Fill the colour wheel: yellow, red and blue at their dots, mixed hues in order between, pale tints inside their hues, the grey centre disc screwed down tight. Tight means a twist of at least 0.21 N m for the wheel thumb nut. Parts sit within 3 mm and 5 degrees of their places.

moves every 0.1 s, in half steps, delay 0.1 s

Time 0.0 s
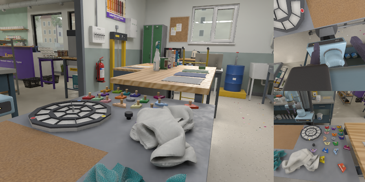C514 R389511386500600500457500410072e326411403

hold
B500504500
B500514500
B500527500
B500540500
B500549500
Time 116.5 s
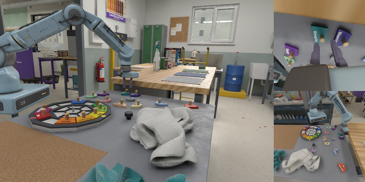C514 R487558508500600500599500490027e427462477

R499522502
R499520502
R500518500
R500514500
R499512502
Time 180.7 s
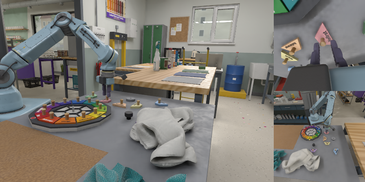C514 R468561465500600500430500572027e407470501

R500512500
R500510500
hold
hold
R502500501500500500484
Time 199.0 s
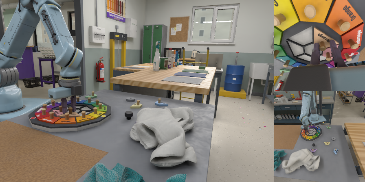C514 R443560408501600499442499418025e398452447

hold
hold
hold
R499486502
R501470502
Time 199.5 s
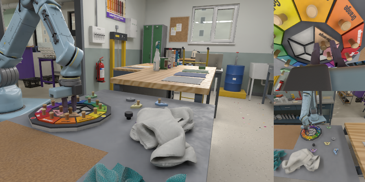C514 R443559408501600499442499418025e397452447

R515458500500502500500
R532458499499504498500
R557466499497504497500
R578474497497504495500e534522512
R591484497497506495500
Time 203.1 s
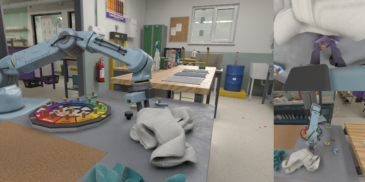C514 R514562406517598486429503430025e432495446

R500502500
R501500498500500500486
hold
R500500500
hold
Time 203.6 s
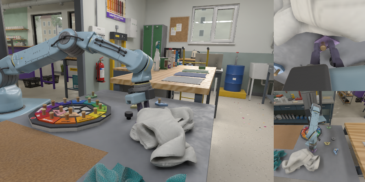C514 R514563406517598487429503430017e432496446

hold
hold
R498484499500500500496
R498468499500500500505
R493452502
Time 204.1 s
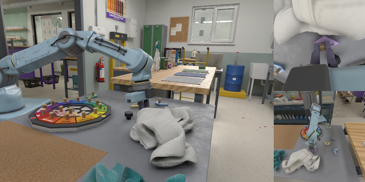C514 R514559406517598487429503430014e432494446

R488446505
R465446512501500502500
R441456515503500505500
R421468520503500505500
R407480524503498505500
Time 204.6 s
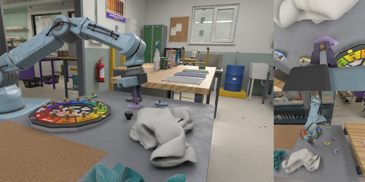C514 R504548408516598488429502430014e426482449

R401490524502498507500e443422535
R402494520502500507500
R405496515504500507500
R404496512504500507500
R405500517504498507500
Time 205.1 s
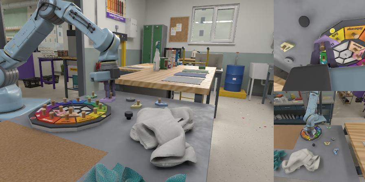C514 R475545414510599491429501430014e407459457

R403500523502498507500
R403502523502500507500
R405504523504500507500
R408506520502500507500
R413510519502498507500
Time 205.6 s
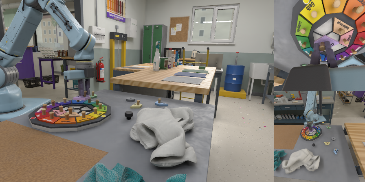C514 R449546420505600493429498429014e391447459

R421510518503498505500
R433508513503500505500
R445514510
R458524506501500502500
R474532503
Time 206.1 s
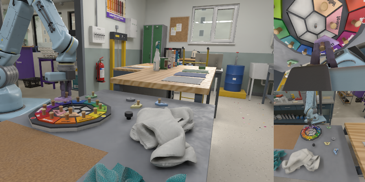C514 R431550423501600495430497429014e383442459

R491532501
R498526499
R500518500
hold
R500502500
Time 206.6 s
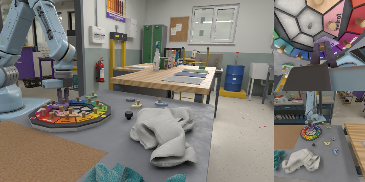C514 R430556424501600495430497429014e386444458

hold
hold
R500502500499498502500
R502506501
R502506501
R500504500
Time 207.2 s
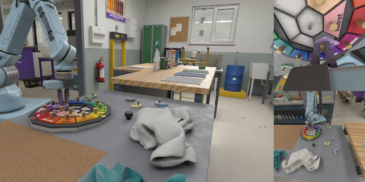C514 R430557424500600495431497428014e387445458

R500502500
hold
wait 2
R500502500
R500506500501500498500
R502506499
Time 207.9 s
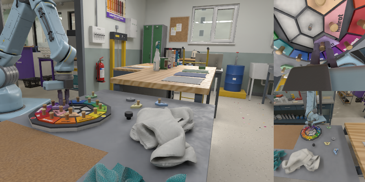C514 R430558424500600495431497428014e388445458

R502504499
R504504499
R504502499
R502502499498500499500
R502502499499500498500
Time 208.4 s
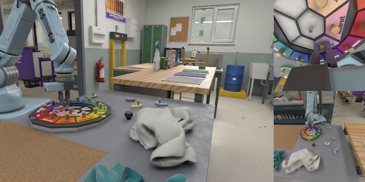C514 R431559423501600495431497428014e389446458

R502502499497500495500
R502500499497500491500
R501500498495500488500
R500502500495500488500
R498502501495500490500
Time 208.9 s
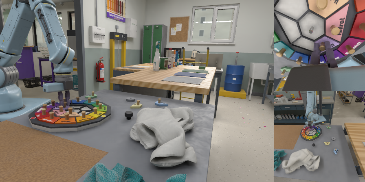C514 R431559423508599492430500428013e386444457

R498502501497500491500
R498502501
hold
R500502500500500500500
hold
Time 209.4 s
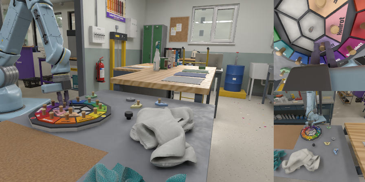C514 R431560423514599490431502428013e385444457

hold
R500502500500500500515
R500502500500500500511
hold
hold
R500498500
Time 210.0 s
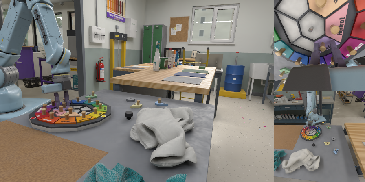C514 R431560423514599490431502428025e385444457

R502496501
R503496503
hold
hold
hold
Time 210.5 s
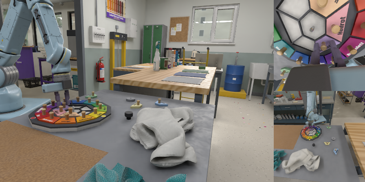C514 R431559424514599490431502428025e385443457

R500484500
R503468503500498500500
R518458510500496500500
R538458514498494499500
R558466522499490498500
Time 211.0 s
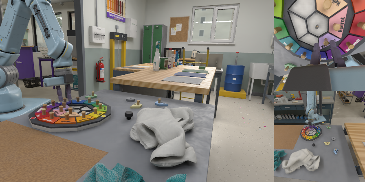C514 R435551425514598490433502426025e381441460

R575476529499488498500
R582488532498486499500
R588494535497484497500
R594496535497484497500
R598498536497484497500e554534521
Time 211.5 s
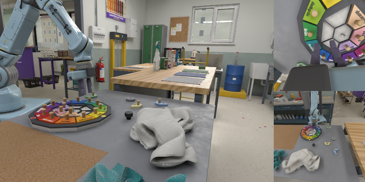C514 R456547433517598489442501418025e388445464

R600498537499482496500e554536521
R597498538499482496504e552536516
R596498536497482495500
R593500531497482495500
R591500530497482495497
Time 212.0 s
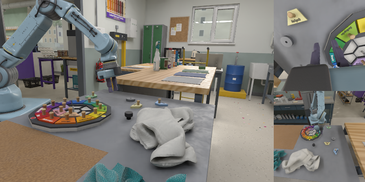C514 R485547444522597491458501409029e405457469

R591502530497482495500
R593504533499482496500
R595506531499482496500
R592508528499484496500
R587508529499486496500
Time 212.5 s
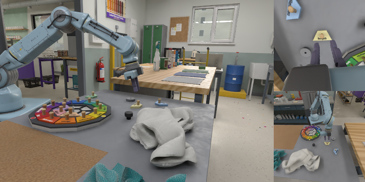C514 R510548453527596493474501403026e420473469

R581512529499488496500
R571516526499488498500
R561516521499490498500
R553518518499492496504
R543522517499494496500
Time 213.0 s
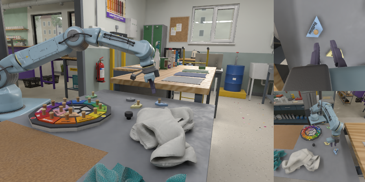C514 R529552459530595495484500401026e433494468

R531524514501494498500
R519524508500496500497
R508520500
R502512499501500498500
hold
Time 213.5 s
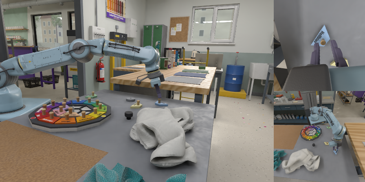C514 R534557461530595496487500401027e437504467

hold
hold
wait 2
R504504501
R508508502
R506514502
